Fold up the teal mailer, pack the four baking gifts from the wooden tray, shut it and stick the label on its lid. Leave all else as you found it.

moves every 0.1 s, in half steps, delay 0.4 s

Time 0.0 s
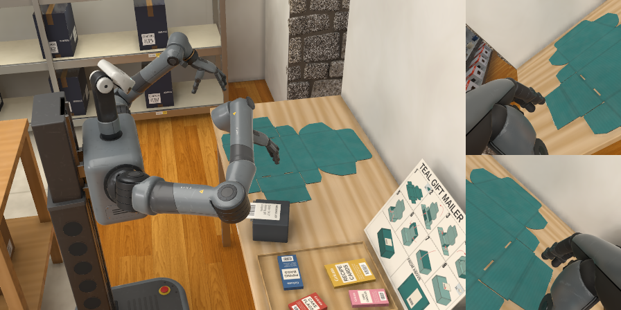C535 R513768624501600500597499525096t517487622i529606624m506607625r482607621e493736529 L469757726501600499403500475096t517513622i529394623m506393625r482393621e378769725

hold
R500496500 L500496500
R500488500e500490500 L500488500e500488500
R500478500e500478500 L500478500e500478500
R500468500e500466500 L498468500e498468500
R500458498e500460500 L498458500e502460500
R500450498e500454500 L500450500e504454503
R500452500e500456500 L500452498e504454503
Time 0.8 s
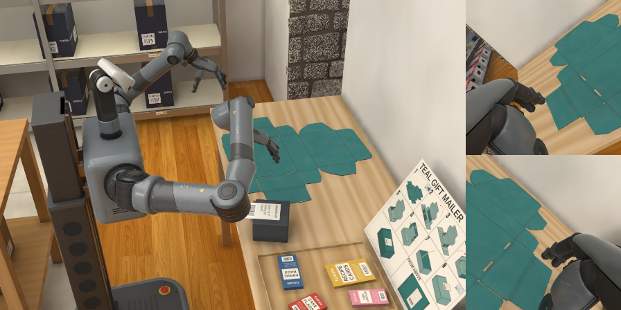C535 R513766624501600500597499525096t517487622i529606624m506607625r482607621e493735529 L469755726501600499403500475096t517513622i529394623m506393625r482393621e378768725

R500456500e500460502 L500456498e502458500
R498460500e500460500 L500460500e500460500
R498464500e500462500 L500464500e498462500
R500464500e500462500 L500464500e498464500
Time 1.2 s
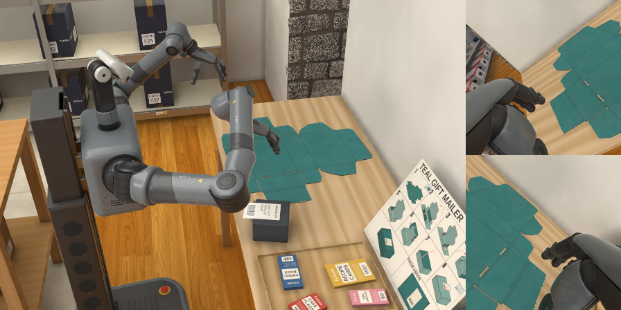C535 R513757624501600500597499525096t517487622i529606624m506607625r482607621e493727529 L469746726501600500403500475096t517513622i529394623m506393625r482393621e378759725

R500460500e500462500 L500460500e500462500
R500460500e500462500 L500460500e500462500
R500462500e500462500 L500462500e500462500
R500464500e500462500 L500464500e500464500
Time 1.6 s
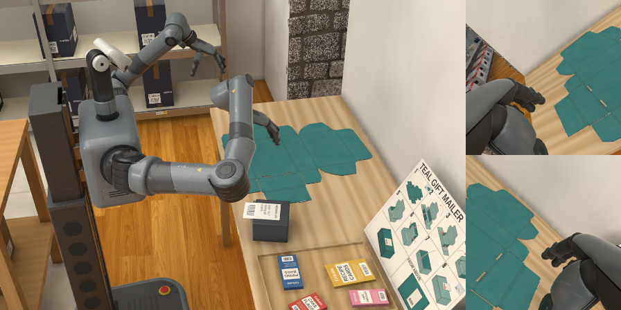C535 R513748624501600500597499525096t517487622i529606624m506607625r482607621e493718529 L469737726501600499403500475096t517513622i529394623m506393625r482393621e378750725

R500464500e500464500 L500464500e500464500
R500464500e500464500 L500464500e500464500
R500464500e500464500 L500464500e498464500
R500464500e500464500 L498464500e500464500
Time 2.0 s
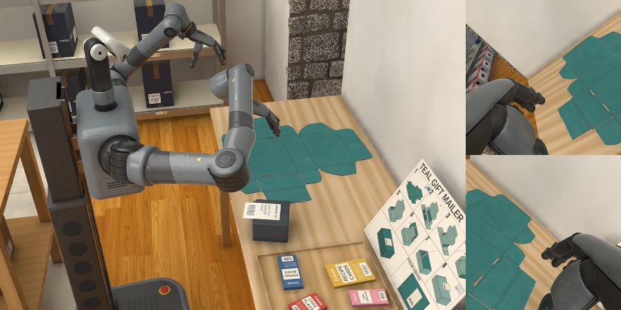C535 R513739624501600500597499525096t517487622i529606624m506607625r482607621e493710529 L469729726501600500403500475096t517513622i529394623m506393625r482393621e378742725

R500466500e500466500 L498464500e500466500
R500466498e500466500 L500464500e500466500
R500464498e500464500 L500464500e500464500
R500464500e500464500 L500466498e500466500
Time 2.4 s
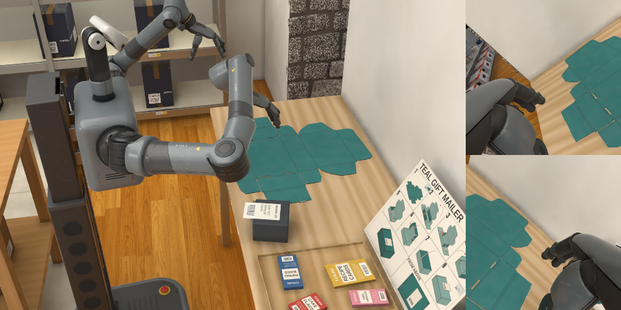C535 R513732624501600500597499525096t517487622i529606624m506607625r482607621e493702529 L469721726501600499403500475096t517513622i529394623m506393625r482393621e378734725

R500466500e500466500 L500466498e500466500
R498466500e500466500 L500466500e500464500
R498470500e500466500 L500470500e498468498
R500478500e500470498 L500478500e495474495
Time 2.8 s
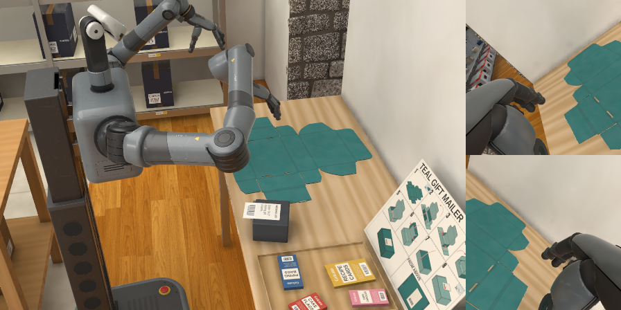C535 R513724624501600500597499525096t517487622i529606624m506607625r482607621e493694529 L469713726501600500403500475096t517513622i529394623m506393625r482393621e378726725

R500490500 L500490500
hold
hold
hold
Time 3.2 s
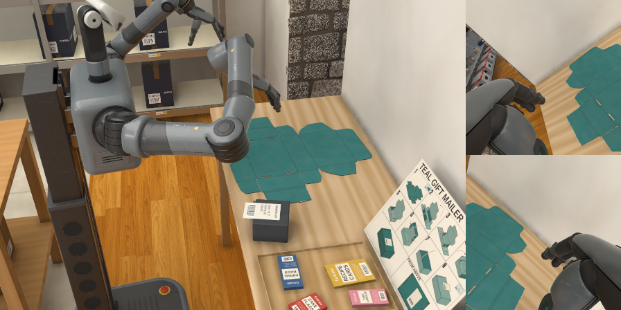C535 R513717624501600500597499525096t517487622i529606624m506607625r482607621e493687529 L469706726501600500403501475096t517513622i529394623m506393625r482393621e378719725

hold
hold
R498500502502500500500
R493502507505500505500
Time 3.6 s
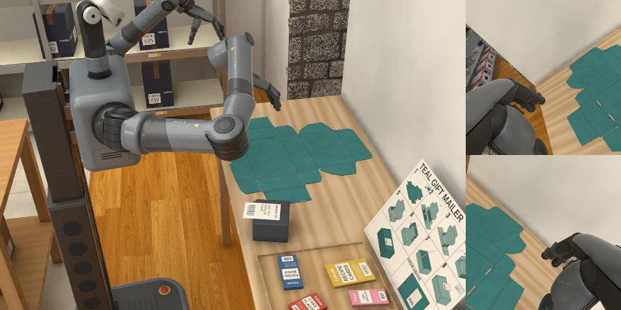C535 R513717624501600500597499525096t517487622i529606623m506607625r482607621e493685529 L469706726501600499403500475096t517513622i529394623m506393625r482393621e378717725

R485508515512502512500
R475512526519504520500e502514502
R463514534525504529500e500514498
R453512542532506537500e500522498
R444506548538512546500e500532498
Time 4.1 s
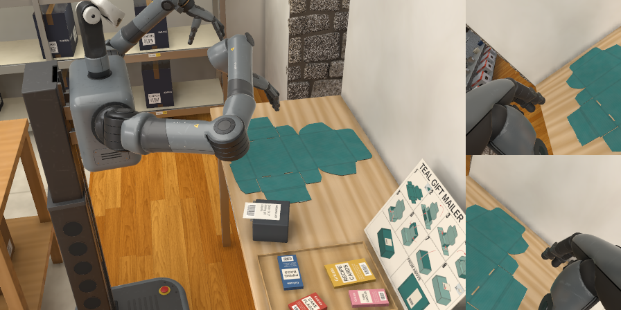C535 R512717625498600503597501525096t517487622i529606623m506607625r482607621e493685529 L469706726501600499403500475096t517513622i529394623m506393625r482393621e378717725

R439496553544516557500e499538496
R436484557548520568500e497544493
R438468559550526577500e496548497
R446448559552534589500e494554497
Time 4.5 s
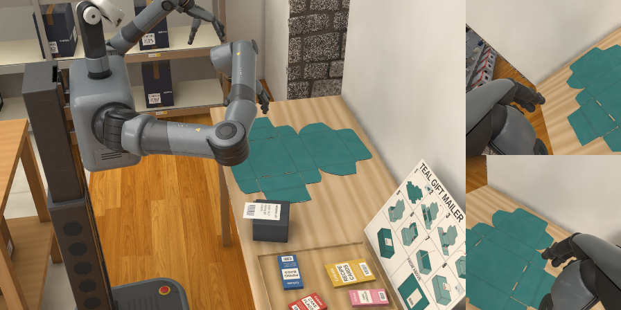C535 R503720634476594524595519523096t517487622i529606623m506607625r482607621e493689529 L469706726501600499403500475096t517513622i529394623m506393625r482393621e378717725

R465428554552540602500e491558494
R489414545550542613500e487562493
R520404532547546625500e483566493
R560406518545548637500e479568492
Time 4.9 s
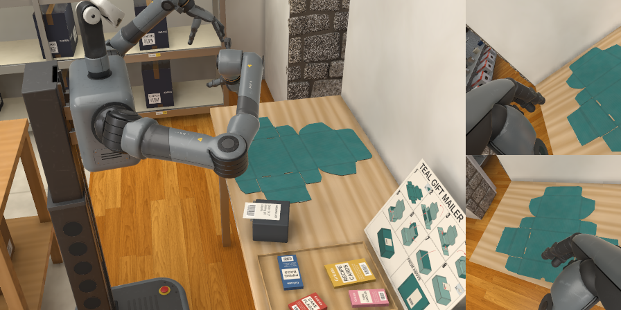C535 R488714648442556559578558522096t517487622i529606623m506607625r482607621e493698528 L469706726501600500403500475096t517513622i529394623m506393625r482393621e378717725

R600418499541548646500e475568491
R636442479539548656500e467576490
R660470459540546662500e463574489
R671498437546544664500e458572488
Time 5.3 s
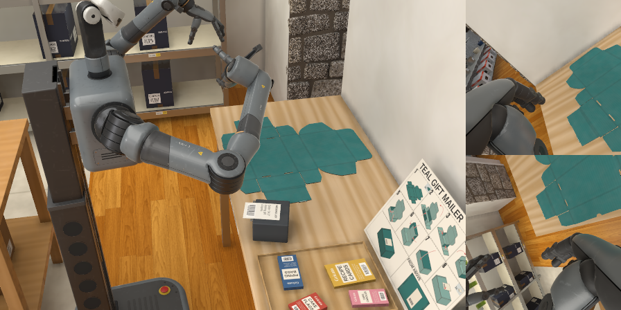C535 R488692657452478585517593533096t517487622i529606623m506607625r482607621e491710527 L469706726501600499403501475096t517513622i529394623m506393625r482393621e378717725

R659512416550540654500e456566485
R629514402551538636500e456558485
R591508397551534616500e456550485
R560508398548532601500e458544486
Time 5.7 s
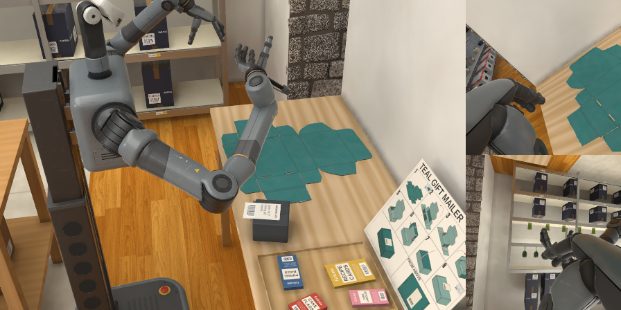C535 R522680651536444574441548565096t517487622i529606623m506607625r482607621e485724525 L469706726501600499403500475096t517513622i529394623m506393625r482393621e378717725

R540520400542528591500e460540486
R526540405532526586500e460538488
R517556412525526580500e461534492
R510572416520526577500e462532495
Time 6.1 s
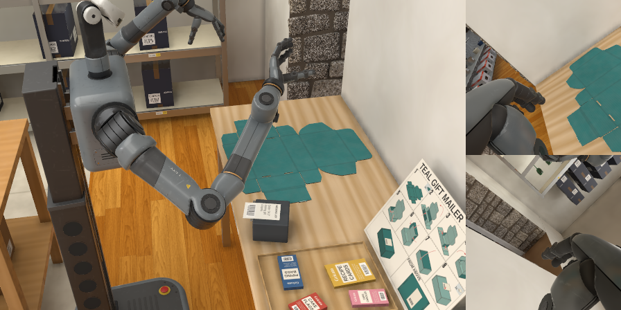C535 R549685630590487543456463582096t517487622i529606623m506607625r482607621e476736522 L469706726501600499403500475096t517513622i529394623m506393625r482393621e378717725

R503588421514526574500e464528495
R498604426506524573500e467522492
R495618430499522571500e474512489
R494630434493520570500e480506486
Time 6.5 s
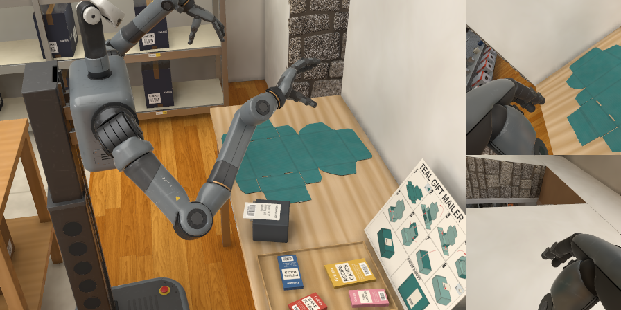C535 R554697609589537528506431572096t517487622i529606623m506607625r482607621e468743518 L469706726501600499403500475096t517513622i529394623m506393625r482393621e378717725

R490634435487518569500e485500483
R483628438486516564500
R477616441485514558500
R472598444486512552500
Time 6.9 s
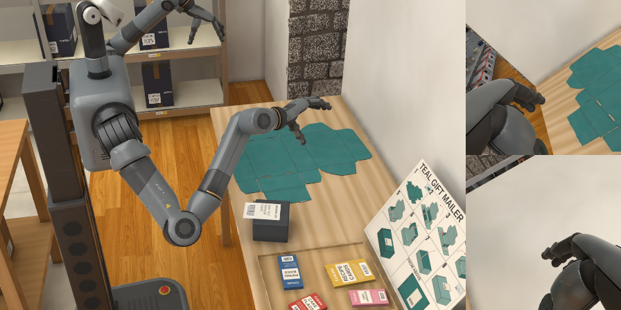C535 R553722593561578517553445565096t517487622i529606623m506607625r482607621e460748516 L469706726501600499403500475096t517513622i529394623m506393625r482393621e378717725

R471580452487510544500
R473562460489508537500
R477544469493506527500
R486528479495504517500
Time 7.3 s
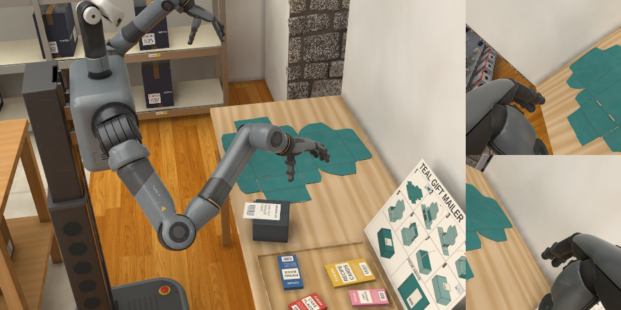C535 R547750579520598503577482561096t517487622i529606623m506607625r482607621e457748513 L469706726501600499403500475096t517513622i529394623m506393625r482393621e378717725

R492516488496502509500
hold
hold
L512518490500504500500
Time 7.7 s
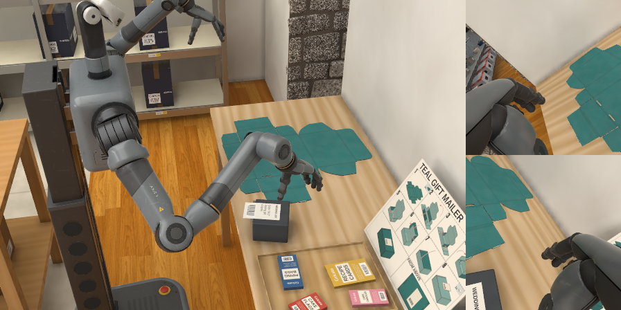C535 R541762571496600496582506557096t517487622i529606623m506607625r482607621e456747510 L469706726501600499403500475096t517513622i529394623m506393625r482393621e378717725

L526540481500506502500
L540562471499510504500
L550576463501512504500
L555582458502514502500
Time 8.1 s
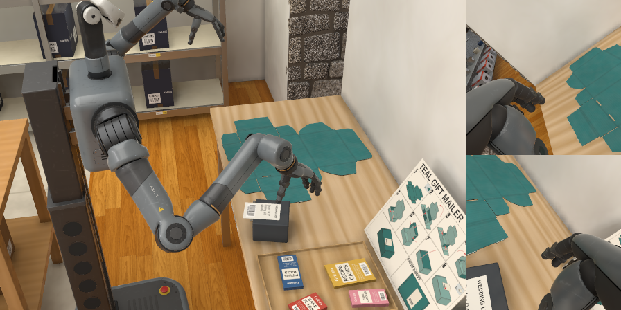C535 R540763570493600495582509556096t517487622i529606623m506607625r482607621e456746510 L469706726501600500403501476096t517513622i529394623m506393625r482393621e378717725

L555584456500514502500
L555584458500514502500
L555584458500514502500
L555584458500514502500
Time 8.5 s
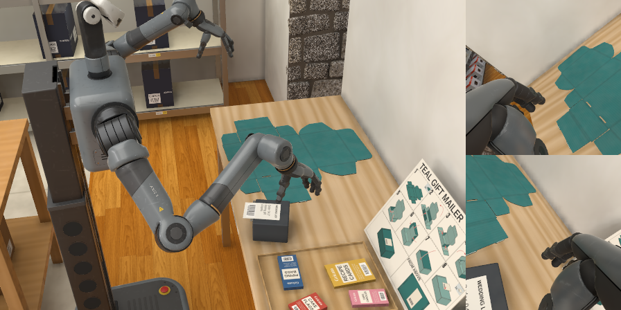C535 R540763570493600495582509556096t517487622i529606623m506607625r482607621e456746510 L478720719497600500401497483096t517513622i529394623m506393625r482393621e379718725

L555582458500514502500
L557584458500514502500
L555582458500514502500
L551576459500514502500
